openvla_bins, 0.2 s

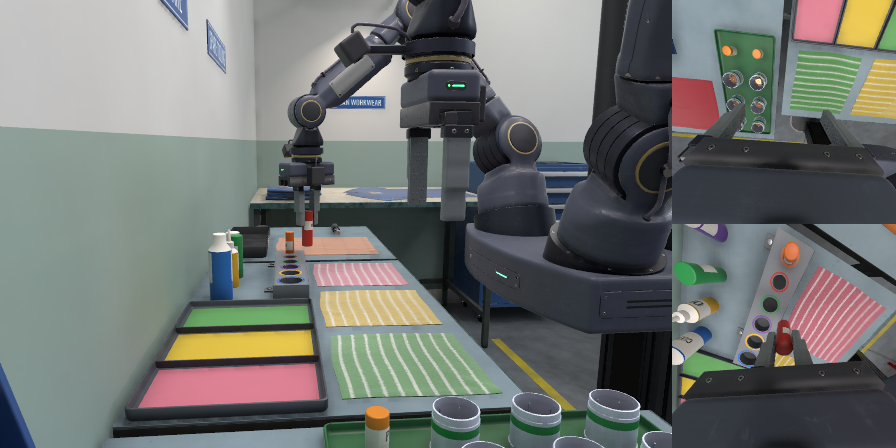R -61 -10 1061, 0 99 16, 81 -9 58, 22. L 99 -25 506, 0 99 16, -11 -16 98, 110. Base. Camera 291, 0 -99 -16

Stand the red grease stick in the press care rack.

114 125 147 128 128 128 43 128 128 128 128 128 128 255 128 128 128
